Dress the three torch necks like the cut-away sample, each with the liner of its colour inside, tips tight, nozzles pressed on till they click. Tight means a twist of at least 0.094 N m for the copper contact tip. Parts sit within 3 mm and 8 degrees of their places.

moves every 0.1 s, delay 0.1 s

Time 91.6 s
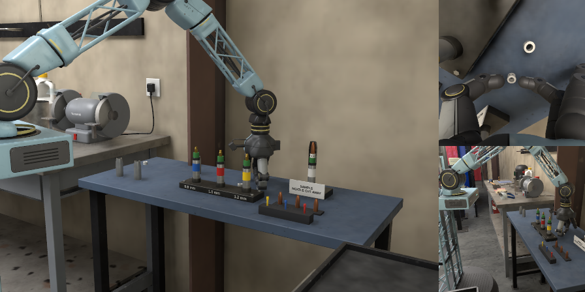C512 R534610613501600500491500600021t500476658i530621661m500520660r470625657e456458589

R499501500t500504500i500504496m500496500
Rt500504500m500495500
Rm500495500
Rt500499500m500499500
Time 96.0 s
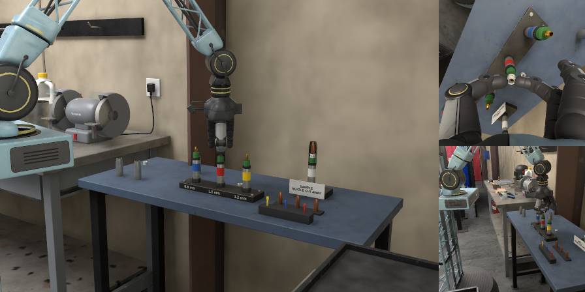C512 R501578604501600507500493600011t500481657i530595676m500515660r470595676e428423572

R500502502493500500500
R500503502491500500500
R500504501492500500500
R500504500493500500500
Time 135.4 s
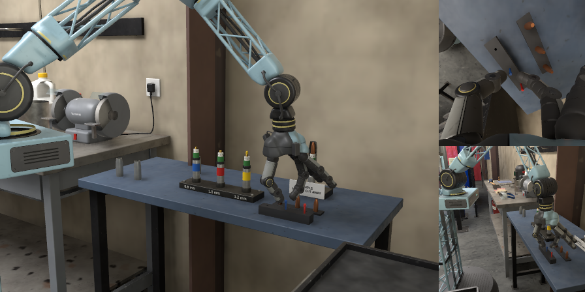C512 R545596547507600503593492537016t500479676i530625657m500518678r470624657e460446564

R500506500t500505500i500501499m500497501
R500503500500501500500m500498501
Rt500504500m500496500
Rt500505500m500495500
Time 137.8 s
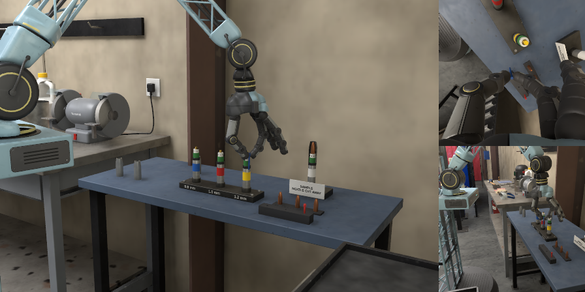C512 R518570578508600503592491537002t500486675i530599675m500511677r470596676e425422575

R462484542
R461484542500499501500e464488509
R462485543
R461486543500499500500
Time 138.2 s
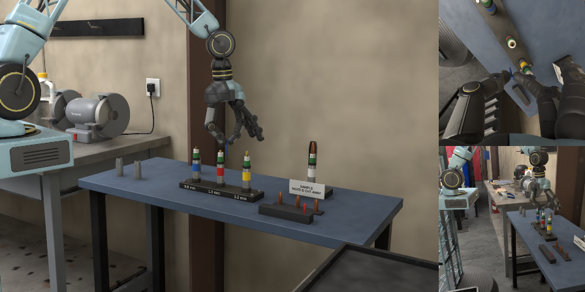C512 R502563595508600503592492538002t500486675i530599675m500511677r470596676e410417578

R464487541
R466488537
R471492533500499501500
R477497526
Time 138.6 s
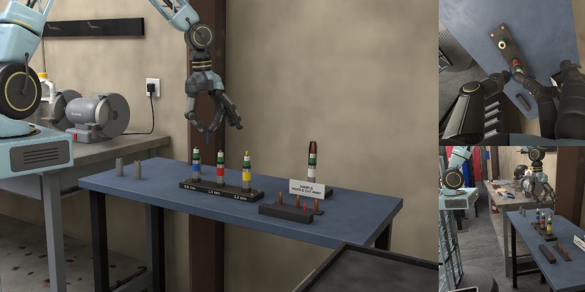C512 R488558611508600503592491539002t500486675i530599675m500511677r470596676e399414579

R484503517
R492507509
R497508503
hold
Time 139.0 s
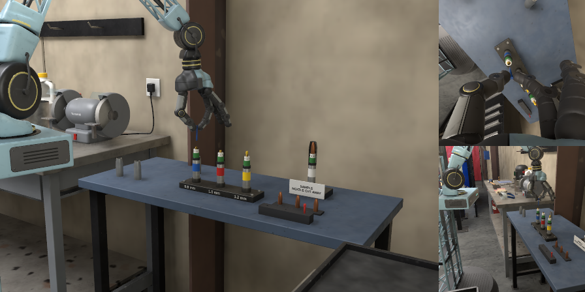C512 R482559617508600503591492540002t500486675i530599675m500511677r470596676e397415581

hold
hold
hold
R500501500
R499502500
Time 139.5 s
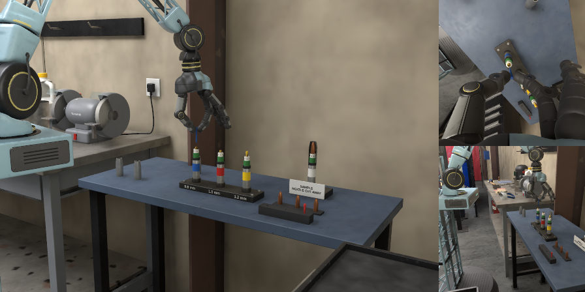C512 R482560617507600503591492540002t500486675i530599675m500511677r470596676e398415581

R498504500
R499506500
R500506500
R500506500
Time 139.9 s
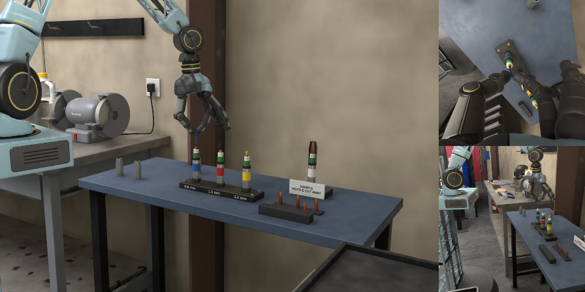C512 R482562617508600503591492540002t500486675i530599675m500511677r470596676e398415582

R500506500
R500506500
R500506500500500501500
R500500500500500500500
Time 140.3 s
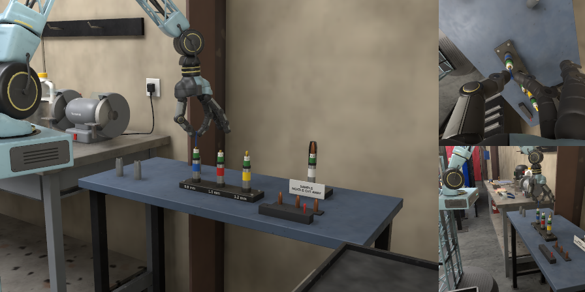C512 R482564617507600503591492540002t500486675i530599675m500511677r470596676e399416583

R500499500500500500500
Rm500493497r500499501
Rt500504499
hold
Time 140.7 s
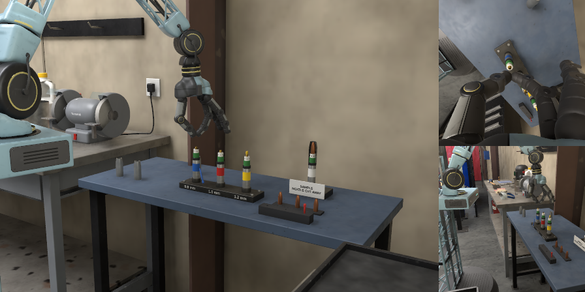C512 R482564617507600503591492540000t500488674i530599675m500508676r470595676e399416582

hold
Rm500493497
Rt500497502i500511493m500504502r500512493
Rt500500501i500526482m500501502r500530480
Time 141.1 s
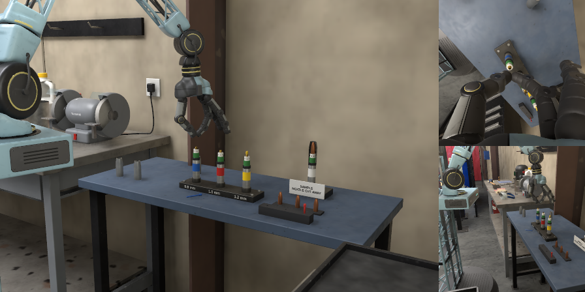C512 R482564617507600503591492540000t500488675i530601674m500508677r470597675e399416582

Rt500502501i500523484m500499501
Rt500496503m500504503
Rt500477508i500504496m500526507
Rt500446508i500502498m500551507
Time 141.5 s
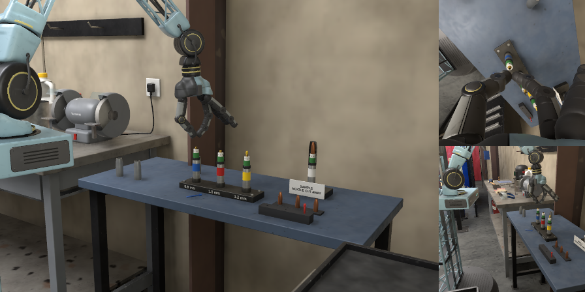C512 R482564617507600503591492540003t500486677i530623658m500512680r470624658e399416582

Rt500438502m500557501
Rt500443493m500553493
Rt500466492m500535492
Rt500480493
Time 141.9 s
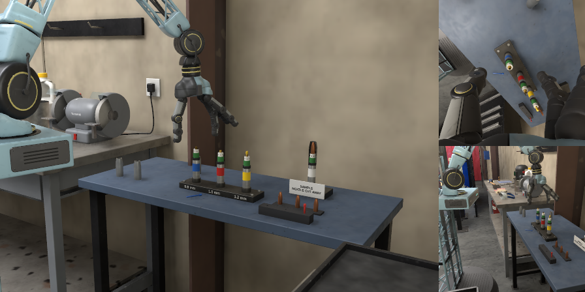C512 R482564617507600503591492540134t500421681i530625657m500578682r470624657e399416582

Rt500491497
Rt500495498m500501499
R497503497501503500500t500502499m500496500
R494508493501506499500t500506499m500493500
